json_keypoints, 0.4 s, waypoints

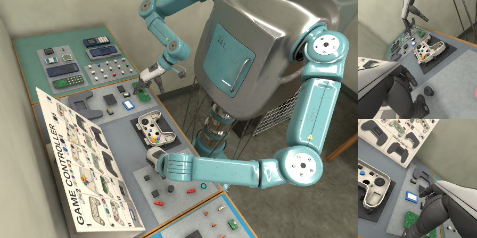R 329 -161 68, 0 1 -100, 95 -31 0, 72, tips 15 -12 123, 15 105 124, 6 44 74. L 457 154 37, 0 0 -100, -9 100 0, 14, tips 17 -26 106, 17 -67 108, 6 -43 74. Base. Camera 687 462 756, -44 -49 -76, -84 52 15
{"right": {"points": [329.1, -161.9, 188.4, 285.6, -146.7, 68.4, 373.0, -175.3, 68.4], "thumb": [15.2, -12.3, 123.0], "index": [15.1, 105.5, 123.7], "middle": [6.1, 43.9, 74.5]}, "left": {"points": [457.5, 154.5, 156.9, 455.7, 171.0, 36.9, 458.9, 137.2, 37.0], "thumb": [17.3, -26.2, 106.3], "index": [17.2, -66.8, 107.8], "middle": [6.3, -43.5, 74.1]}, "base": [0.0, 0.0, 0.000]}

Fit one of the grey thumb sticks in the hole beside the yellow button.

{"right": {"points": [329.1, -162.0, 188.6, 285.7, -146.8, 68.6, 373.1, -175.5, 68.6], "thumb": [15.0, -11.9, 123.1], "index": [15.0, 105.7, 124.2], "middle": [6.1, 43.9, 74.4]}, "left": {"points": [446.4, 152.4, 140.4, 444.7, 168.9, 20.3, 447.8, 135.2, 20.4], "thumb": [17.2, -27.2, 106.5], "index": [17.2, -66.9, 106.9], "middle": [6.3, -43.5, 75.1]}, "base": [-0.2, 0.2, 0.000]}
